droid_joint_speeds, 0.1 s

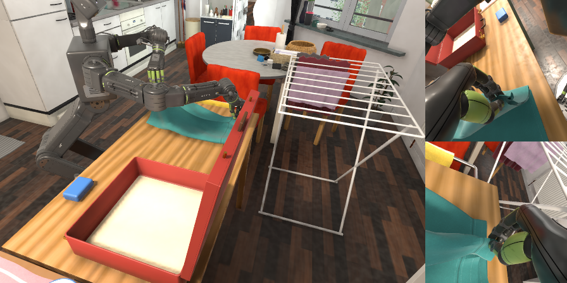R joints 85 51 -85 61 100 -54 -22, 635 -363 85, 0 1 -100, 89 46 0, 0, tips 16 45 122, 21 57 126, 5 53 125, -13 48 122, -28 51 110. L joints 94 12 -77 106 110 -67 -21, 289 -112 202, 0 0 -100, 42 91 -1, 0, tips 16 -44 122, 22 -57 126, 5 -56 125, -13 -51 122, -28 -53 109. Torso joints 328. Base. Camera 174 -1350 724, 27 76 -59, 95 -31 3

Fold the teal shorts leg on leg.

[-0.03, -0.05, 0.00, -0.06, 0.00, 0.03, -0.02, 1.00, 0.000, 0.000, 0.000, 0.000, 0.000, 0.000, 0.000, 0.000, 0.000, 0.000, 0.000, 0.000, 0.000, 0.000, 0.000, -0.11, 0.12, -0.03, 0.06, -0.05, 0.01, -0.10, 1.00, 0.000, 0.000, 0.000, 0.000, 0.000, 0.000, 0.000, 0.000, 0.000, 0.000, 0.000, 0.000, 0.000, 0.000, 0.000, 0.000, 0.000, 0.000, 0.00]
